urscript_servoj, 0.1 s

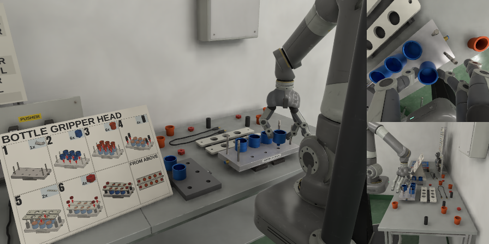R joints 18 -9 -12 133 -20 65 87, 344 -165 107, 0 0 -100, -69 -73 0, 38, tips 0 -32 175, 30 95 177, 0 30 178, -30 94 177. Torso joints 680. Base. Camera -268 625 524, 80 -48 -36, -53 -85 -4
servoj([0.3085, -0.1487, -0.2037, 2.3198, -0.3424, 1.1359, 1.5260])
rq_move(191)
set_thumb([0.000, -0.032, 0.175])
set_index([0.030, 0.095, 0.177])
set_middle([0.000, 0.030, 0.178])
set_ring([-0.030, 0.094, 0.177])
set_torso([0.680])
set_base([0.000, 0.000, 0.0000])

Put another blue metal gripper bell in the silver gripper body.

servoj([0.3095, -0.1415, -0.2041, 2.3296, -0.3351, 1.1105, 1.5350])
rq_move(215)
set_thumb([0.000, -0.003, 0.165])
set_middle([0.000, -0.014, 0.158])
set_base([0.000, 0.000, -0.0002])
